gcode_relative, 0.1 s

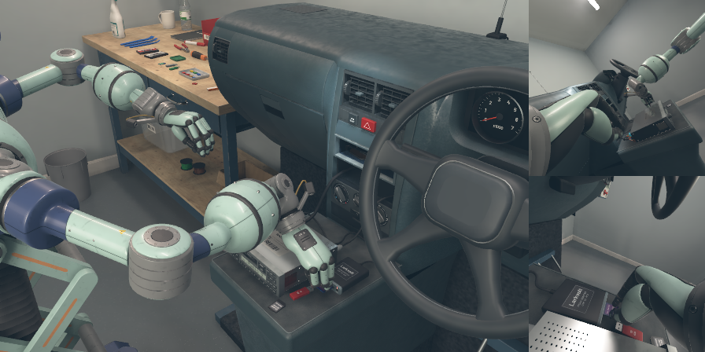R 546 -548 27, 18 -6 -98, -13 -99 4, 0, tips 14 36 125, 16 57 126, 7 44 67, -10 41 60. L 521 -116 175, 19 -59 -79, -24 75 -61, 0, tips 14 -45 123, 22 -52 126, 4 -50 125, -12 -51 122. Camera 0 -1102 713, 51 71 -49, 80 -60 -2

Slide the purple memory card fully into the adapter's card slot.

T1 G91 G1 X0.8 Y-0.4 Z0.1 A0.0 B0.0 C0.4 S0.0
